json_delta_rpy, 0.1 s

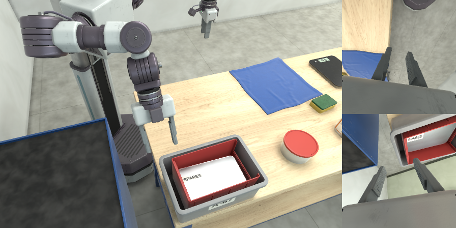R 592 -439 222, 36 -30 -88, 69 73 4, 70. L 469 203 202, 0 0 -100, -64 77 0, 36. Camera 794 -774 804, -30 59 -75, 89 46 0

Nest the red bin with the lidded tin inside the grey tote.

{"done": true}
